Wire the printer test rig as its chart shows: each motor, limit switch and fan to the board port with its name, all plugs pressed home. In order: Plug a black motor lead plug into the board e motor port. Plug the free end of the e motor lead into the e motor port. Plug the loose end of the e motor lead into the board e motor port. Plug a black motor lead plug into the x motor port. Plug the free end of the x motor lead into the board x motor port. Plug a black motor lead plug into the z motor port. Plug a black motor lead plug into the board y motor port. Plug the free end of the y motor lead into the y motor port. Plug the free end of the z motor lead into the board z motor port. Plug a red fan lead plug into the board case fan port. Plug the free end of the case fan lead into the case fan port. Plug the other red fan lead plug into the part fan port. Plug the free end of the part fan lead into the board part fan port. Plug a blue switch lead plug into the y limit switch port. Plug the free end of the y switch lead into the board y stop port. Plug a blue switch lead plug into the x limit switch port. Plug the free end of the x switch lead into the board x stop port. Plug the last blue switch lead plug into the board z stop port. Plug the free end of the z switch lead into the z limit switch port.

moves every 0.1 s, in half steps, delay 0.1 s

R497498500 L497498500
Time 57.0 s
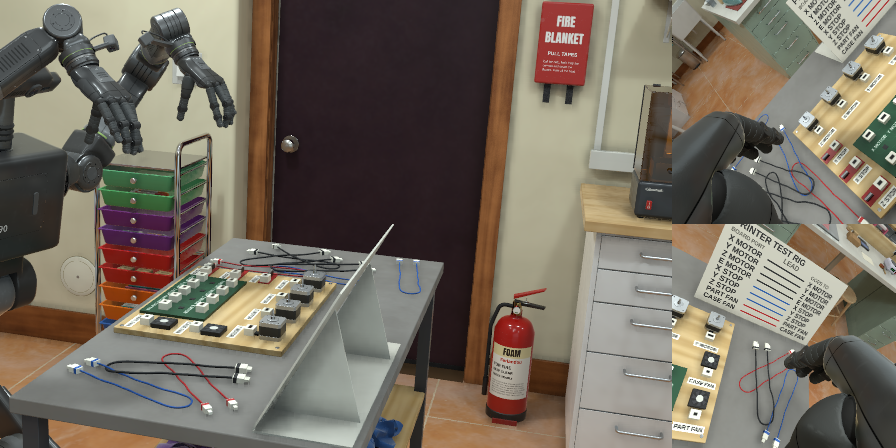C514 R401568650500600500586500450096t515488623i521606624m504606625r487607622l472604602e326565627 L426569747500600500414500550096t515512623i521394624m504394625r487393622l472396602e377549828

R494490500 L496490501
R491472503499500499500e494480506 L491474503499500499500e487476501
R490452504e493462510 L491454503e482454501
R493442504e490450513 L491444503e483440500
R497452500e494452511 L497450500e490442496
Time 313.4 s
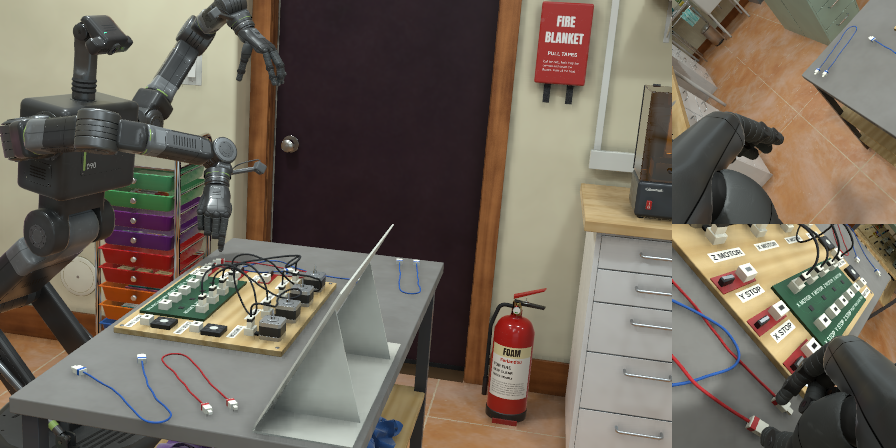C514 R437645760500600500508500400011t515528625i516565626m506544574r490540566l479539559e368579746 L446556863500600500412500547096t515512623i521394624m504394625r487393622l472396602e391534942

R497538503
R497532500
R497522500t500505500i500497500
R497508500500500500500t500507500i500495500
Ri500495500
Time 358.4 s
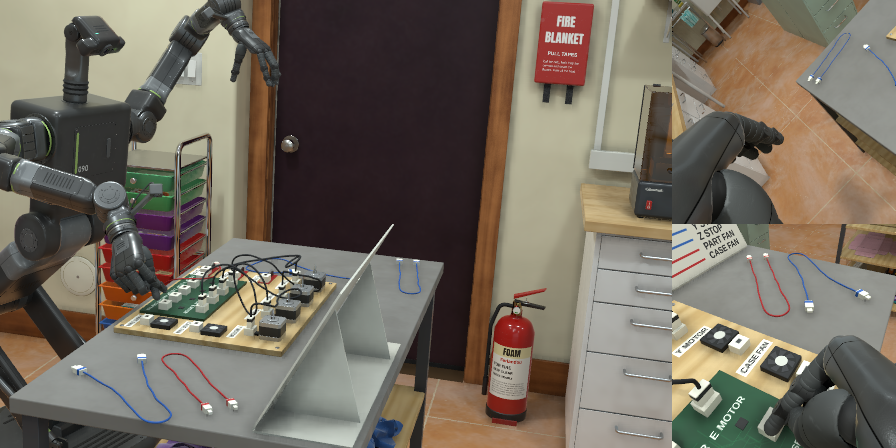C514 R420644666559581499496501400000t508557617i520533617m506549568r490542557l478541551e316592708 L443556854500600500412500547096t515512623i521394624m504394625r487393622l472396602e388534932

hold
hold
hold
hold
hold
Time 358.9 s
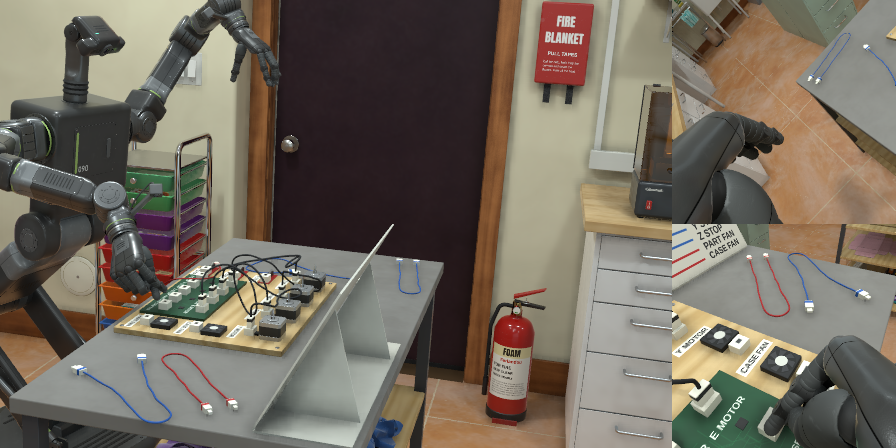C514 R420644666559581499496501400000t508557617i520533617m506549568r490543556l478542551e316592708 L443556854500600500412500547096t515512623i521394624m504394625r487393622l472396602e388534932

hold
hold
R493486504
R487478507t510516492i502490493
R489480505t509509497i501496498e484508498
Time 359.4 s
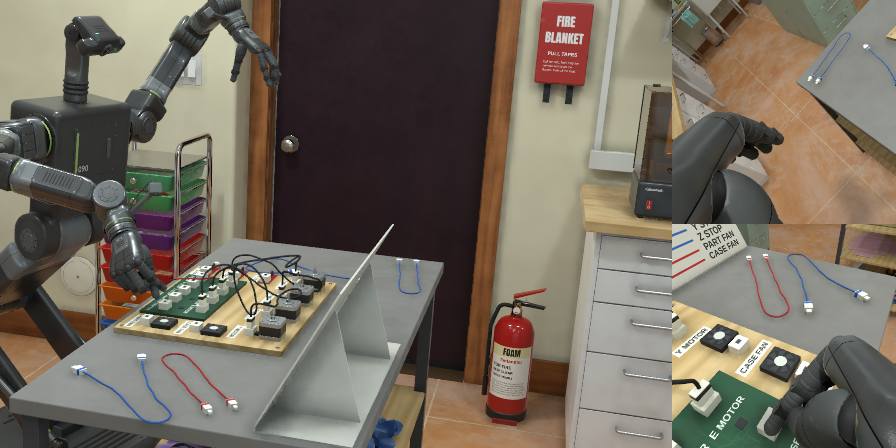C514 R420644667559581499496501400000t508557617i520533617m506549568r490543556l478542551e316592708 L443556854500600500412500547096t515512623i521394624m504394625r487393622l472396602e388534932

R494490503t508505499i500499500e490528498
Rt508503500i500501501e496538499
Rt508502500i500501501m501499498e497540500
Rt508501500i500501500e499540501
Rt507500501i499502501e497540503
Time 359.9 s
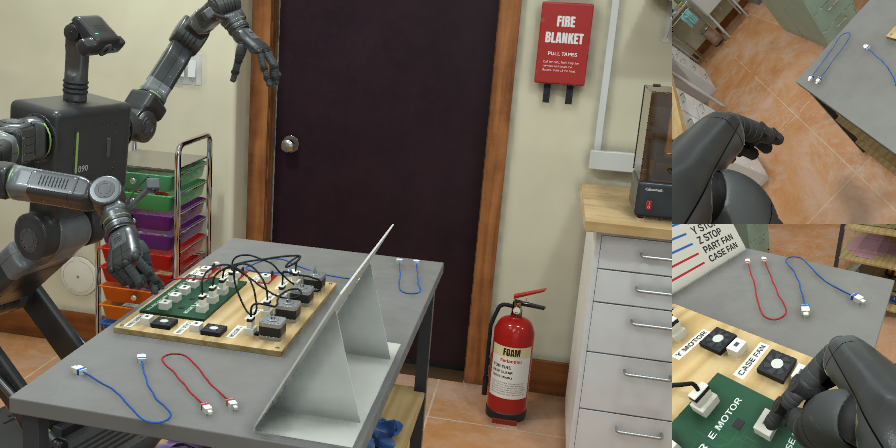C514 R419642667559581499496501400000t509554620i520539621m506548567r490543556l478542551e313598707 L443556854500600500412500547096t515512623i521394624m504394625r487393622l472396602e388534932

Rt506489505i497512505m500497500r500499502l501499502e500540503
Rt507500501i499502501m500497499r500500501e501540504
Rm500498499l500500501e503540506
Rt508502500i500501501m500500498r500501499l500501499e504540507
Rm500500498e506542509
